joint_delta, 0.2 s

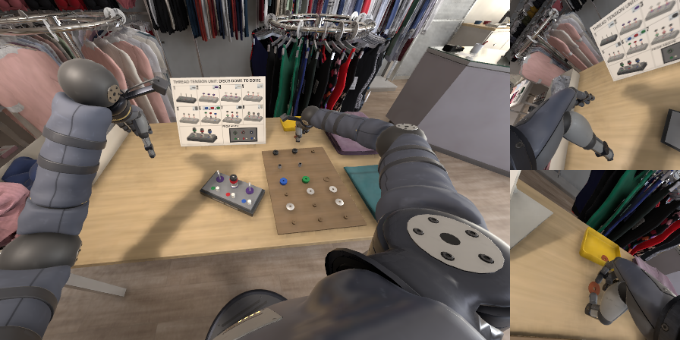R joints 72 61 -86 63 55 -48 54, 641 -560 11, 3 -2 -100, 81 -58 4, 11, tips 18 29 106, 17 65 107, 6 44 68, -10 41 60, -22 40 55. L joints 67 7 -38 92 24 -111 41, 609 47 238, 0 0 -100, -100 0 0, 96, tips 15 12 123, 21 -106 124, 4 -106 125, -13 -107 122, -28 -104 102. Torso joints 655. Base. Camera 120 -38 545, 59 -32 -74, -47 -88 0

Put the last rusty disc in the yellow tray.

R500500500500500500499498t499501499i500498499m500500500r500500499l500500500 B500500500
